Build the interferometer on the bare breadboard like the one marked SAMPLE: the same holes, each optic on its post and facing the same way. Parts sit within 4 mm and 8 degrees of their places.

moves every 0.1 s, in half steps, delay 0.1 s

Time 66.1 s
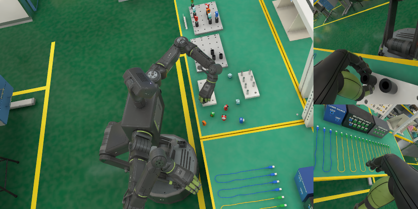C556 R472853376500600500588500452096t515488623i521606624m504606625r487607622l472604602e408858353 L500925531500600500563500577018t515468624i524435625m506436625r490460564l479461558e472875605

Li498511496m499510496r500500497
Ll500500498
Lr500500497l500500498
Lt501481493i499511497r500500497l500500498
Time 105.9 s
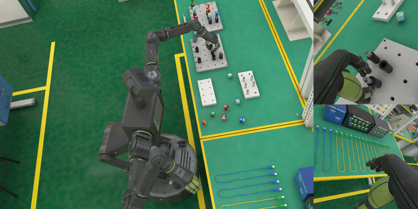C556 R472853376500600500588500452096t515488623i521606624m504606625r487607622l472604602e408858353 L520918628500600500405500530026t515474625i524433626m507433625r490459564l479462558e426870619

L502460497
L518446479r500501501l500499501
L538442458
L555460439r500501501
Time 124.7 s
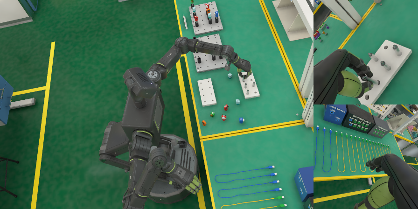C556 R472853376500600500588500452096t515488623i521606624m504606625r487607622l472604602e408857353 L563914563500600500404500529005t515463624i523443626m506443626r490458558l479459553e473874605

L469434556
L458448578
L449466587
L445480591
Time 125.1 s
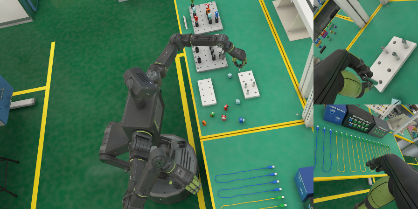C556 R472853376500600500588500452096t515488623i521606624m504606625r487607622l472604602e408857353 L554903578500600500404500529005t515463624i523443626m506443625r489458558l478458552e462871611

L447488593
L447488593
L448486591
L447486593
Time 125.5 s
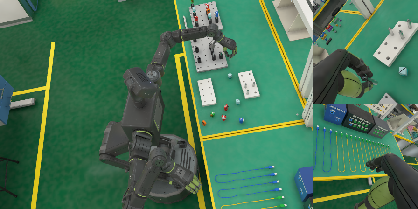C556 R472853376500600500588500452096t515488623i521606624m504606625r487607622l472604602e408857353 L543900599500600500404500530005t515463624i523443626m506443625r489458558l478458552e448870617

L445488591
L445488591
L447488593
L449492594
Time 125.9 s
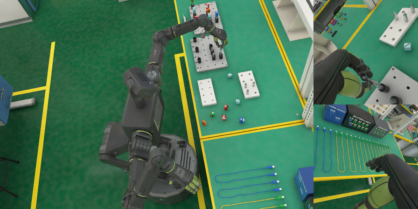C556 R472853376500600500588500452096t515488623i521606624m504606625r487607622l472604602e408857353 L530898620500600500404500530005t515463624i523443626m506443625r489458558l478458552e437869619

L451498591
L455514581e478504503
L462536566e478506503
L473546544e480506503
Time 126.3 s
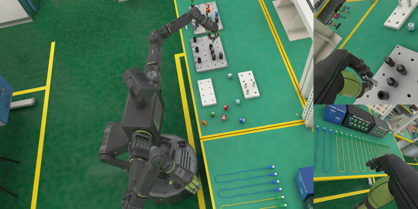C556 R472853376500600500588500452096t515488623i521606624m504606625r487607622l472604602e408857353 L520902638500600500405500530005t515463624i523443626m506443625r489458558l478458552e431870619

L489542522
L498530506
hold
hold
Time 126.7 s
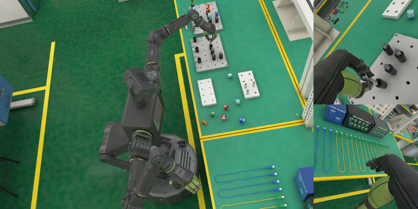C556 R472853376500600500588500452096t515488623i521606624m504606625r487607622l472604602e408857353 L518908641500600500404500530005t515463624i523443626m506443625r489458558l478458552e430870619

hold
L501498498
Lt499493498m500503499
hold
L504498495
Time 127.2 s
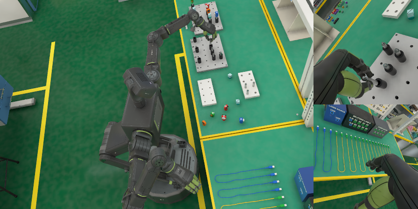C556 R472853376500600500588500452096t515488623i521606624m504606625r487607622l472604602e408857353 L518908641500600500404500530005t514463624i523443626m506443625r489458558l478458552e430870619

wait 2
L501498498
hold
L501500498
L501504498
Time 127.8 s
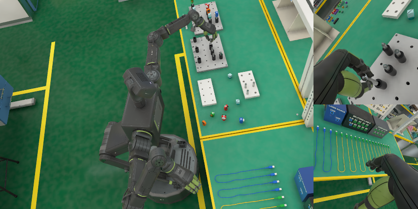C556 R472853376500600500588500452096t515488623i521606624m504606625r487607622l472604602e408857353 L519908640500600500404500530005t514463624i523443626m506442625r489458558l478458552e430870619

L502508497
L502514497
L500516497
L501508498
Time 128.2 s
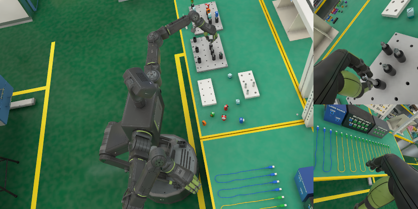C556 R472853376500600500588500452096t515488623i521606624m504606625r487607622l472604602e408857353 L519911640500600500404500530005t514463624i523443626m506442625r489458558l478458552e430870619

L501500498
hold
hold
L498510499
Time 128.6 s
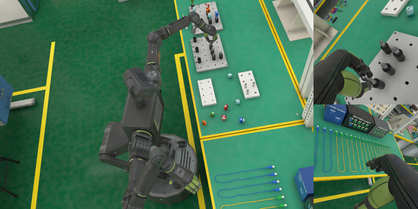C556 R472853376500600500588500452096t515488623i521606624m504606625r487607622l472604602e408857353 L519912640500600500404500530005t514463624i523443626m506442625r489458558l478458552e430870619

L498522499
L498526499
L500524497
L500514497
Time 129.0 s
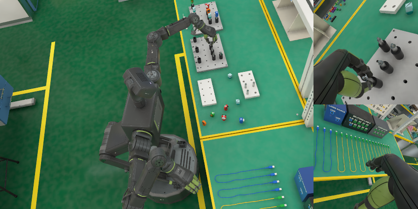C556 R472853376500600500588500452096t515488623i521606624m504606625r487607622l472604602e408857353 L519917640500600500404500529005t514463624i523443626m506442625r489458558l478458552e429870619

L501504498
hold
hold
Lt500495499m500503499
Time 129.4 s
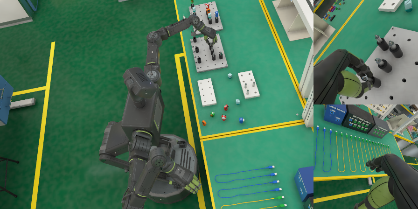C556 R472853376500600500588500452096t515488623i521606624m504606625r487607622l472604602e408857353 L518918640500600500404500530005t514463624i523443626m506442625r489458558l478458552e429870619

Lt500498500i500501500m500501500
Lt500501500i500499500m500499500
Lt500503500i500496500m500496500
Lt500505500i500494500m500494500
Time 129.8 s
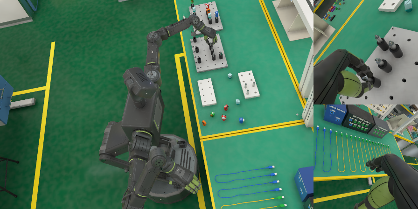C556 R472853376500600500588500452096t515488623i521606624m504606625r487607622l472604602e408857353 L518918640500600500404500530008t514465625i523442626m506441626r489458558l478458552e429870619

Lt501510500i500490500m500490500r500502503l500501502
Lt501507500i500493500m500494500r500501505l501503503
Ll500501503
Lr500500502l500500502
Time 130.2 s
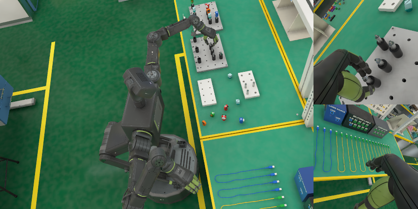C556 R472853376500600500588500452096t515488623i521606624m504606625r487607622l472604602e408857353 L519918640500600500404500530025t515473625i523433626m506433626r490459562l478461555e429870619

Lr500500502l500500502
L501494498
L501478498r500500502l501500502
L502456494r500500502
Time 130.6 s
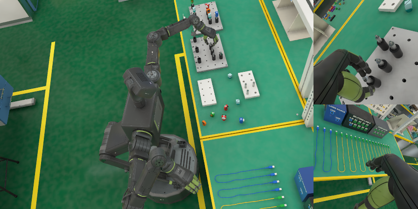C556 R472853376500600500588500452096t515488623i521606624m504606625r487607622l472604602e408857353 L519916640500600500404500530025t515473625i523433626m506433626r490459564l478461557e429870619

L510436483l500500502
L520426465
L538442441r500501501l500500501
L551466423l501500501
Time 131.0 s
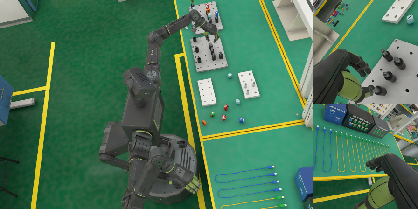C556 R472853376500600500588500452096t515488623i521606624m504606625r487607622l472604602e408857353 L523903633500600500404500529025t515473625i523433626m506433626r490459566l478461559e432870619

L557488413
L556502410
L556508410
L557508413
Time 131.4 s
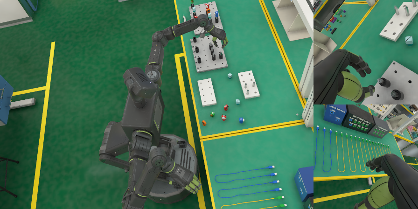C556 R472853376500600500588500452096t515488623i521606624m504606625r487607622l472604602e408857353 L536903614500600500404500530025t515473625i523433626m506433626r490460566l479461560e441870618

L557508415
L557510415
L555510414
Re500500500 L554508413e558498478
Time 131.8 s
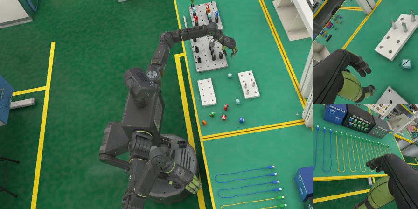C556 R472853376500600500588500452096t515488623i521606624m504606625r487607622l472604602e408857353 L548905595500600500404500530025t515473625i523433626m506433626r490460566l479461560e453871615

L554506413
L555504414
L554508416
L556506417
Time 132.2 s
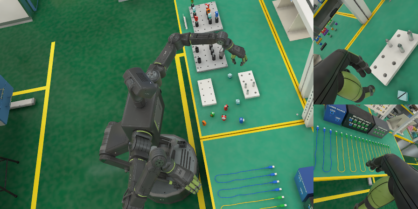C556 R472853376500600500588500452096t515488623i521606624m504606625r487607622l472604602e408857353 L561907576500600500404500530025t515473625i523433626m506433626r490460566l479461560e468871608

L555506419
L552508422
L548512424
L544518430
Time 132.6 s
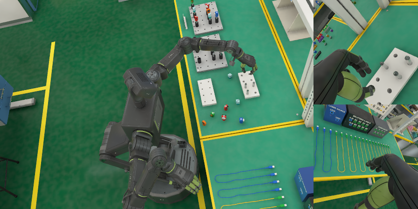C556 R472853376500600500588500452096t515488623i521606624m504606625r487607622l472604602e408857353 L573909558499600500404499530025t515473625i523433626m506433626r490460566l479461560e482872597

L531520451
L518518471e517502480
L505510489e505500494
Le500500500
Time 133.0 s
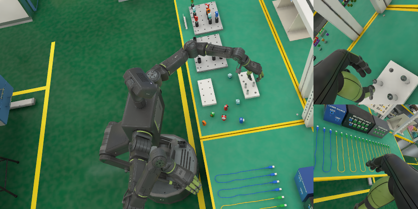C556 R472853376500600500588500452096t515488623i521606624m504606625r487607622l472604602e408857353 L578913551499600500404499530025t515473625i523433626m506433626r490460566l479461560e487873592

L499498502
hold
L497500500
L497512500
L497524500500498500500
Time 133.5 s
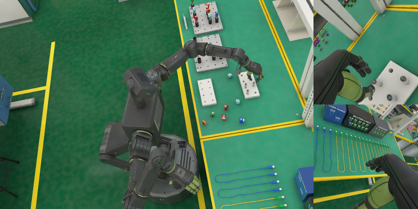C556 R472853376500600500588500452096t515488623i521606624m504606625r487607622l472604602e408857353 L578914551500600500404500530025t515473625i523433626m506433626r490460566l479461560e487873592

L497530500
L498530499
L500528500
L500522500
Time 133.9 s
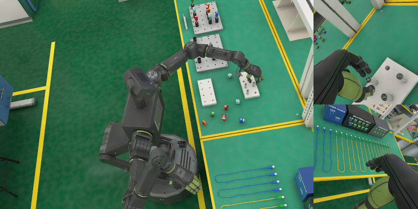C556 R472853376500600500588500452096t515488623i521606624m504606625r487607622l472604602e408857353 L578921550500600500404500529025t515473625i523433626m506433626r490460566l479461560e487876592

L499512502
hold
hold
hold
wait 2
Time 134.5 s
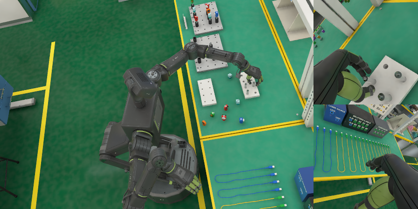C556 R472853376500600500588500452096t515488623i521606624m504606625r487607622l472604602e408857353 L578923551500600500404500529025t515473625i523433626m506433626r490460566l479461560e487877592

L496496502
hold
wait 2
Lt500494500i500506500m500506500
hold
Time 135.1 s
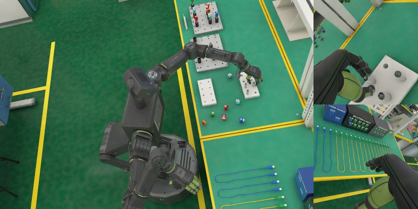C556 R472853376500600500588500452096t515488623i521606624m504606625r487607622l472604602e408857353 L577923551500600500404500529023t515472625i523434626m506434626r490460566l479461560e486877592

Lt500494500i500506500m500506500
Lt500494500i500506500m500506500
Lt500495500i500505500m500506500
Lt500495498i500503499m500503499r500500499l500500499
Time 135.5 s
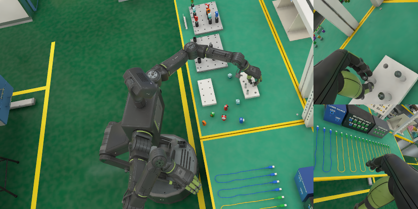C556 R472853376500600500588500452096t515488623i521606624m504606625r487607622l472604602e408857353 L577923551500600500404500529008t515465625i524442626m506442626r490460566l479461560e486877592

Lt501492497i499504498m500503498r500500497l500500497
hold
Li499504499m500504499r500500497l501500497
Lr500500497l501499498
Ll501499498
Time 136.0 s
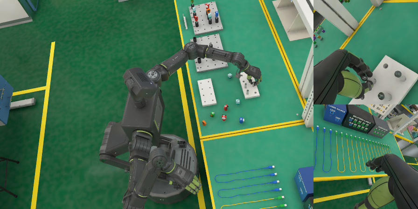C556 R472853376500600500588500452096t515488623i521606624m504606625r487607622l472604602e408857353 L577923551500600500404500529005t515463624i523442625m506443625r490460563l479460556e486877592

Lr500500497l500500498
hold
L499488502t500493498m500503498r500499498l500500498
L497472500
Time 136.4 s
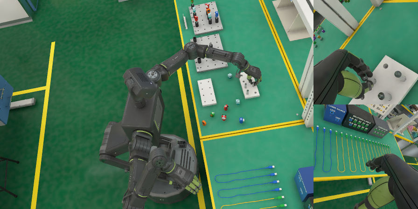C556 R472853376500600500588500452096t515488623i521606624m504606625r487607622l472604602e408857353 L577922551500600500404500529005t515463624i523443625m506443625r490460559l479460554e486876592

L487460508
L469454522r500499499l500499499
L448458541e456478547
L429468557
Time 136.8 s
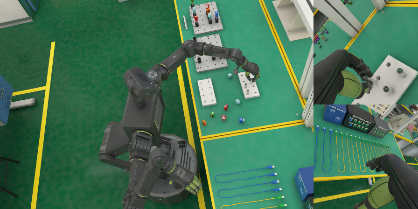C556 R472853376500600500588500452096t515488623i521606624m504606625r487607622l472604602e408857353 L571914555500600500404500529005t515463624i523443625m506443625r490459558l478459552e481873598

L417480566r500499499
L414488566
L414492563
L415490562
